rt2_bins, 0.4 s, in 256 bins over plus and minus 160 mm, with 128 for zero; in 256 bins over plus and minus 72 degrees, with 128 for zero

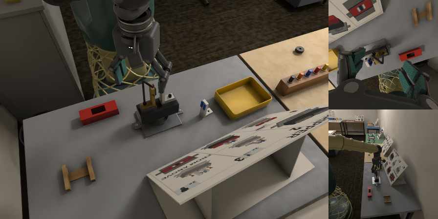R 691 -27 195, 0 0 -100, -53 -85 0, 95. Camera 1069 -88 601, -55 17 -81, 30 96 0

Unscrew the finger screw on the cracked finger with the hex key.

0 128 128 128 128 128 52 39
